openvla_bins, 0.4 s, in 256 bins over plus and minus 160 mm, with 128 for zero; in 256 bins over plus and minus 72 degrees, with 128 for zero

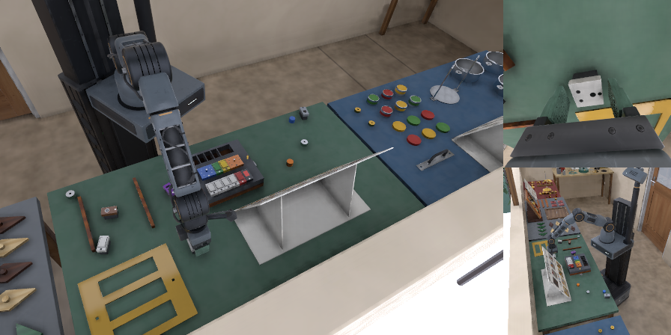R -155 206 953, -6 62 78, 45 71 -53, 64. Base. Camera 919, 6 -62 -78

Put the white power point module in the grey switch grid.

128 128 128 128 127 127 102 128 128 128
